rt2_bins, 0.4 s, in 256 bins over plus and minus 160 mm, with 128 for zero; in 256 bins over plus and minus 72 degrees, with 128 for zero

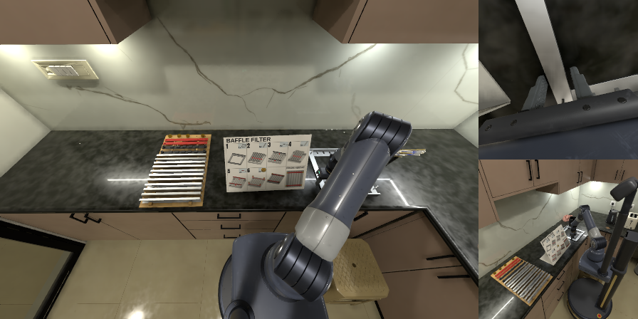R 462 -304 16, 0 0 -100, 1 -100 0, 41. Base. Head 0 52. Camera 17 152 787, 62 0 -78, 0 -100 0

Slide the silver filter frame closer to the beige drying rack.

0 128 128 128 128 128 128 252 128 128 128 128 128
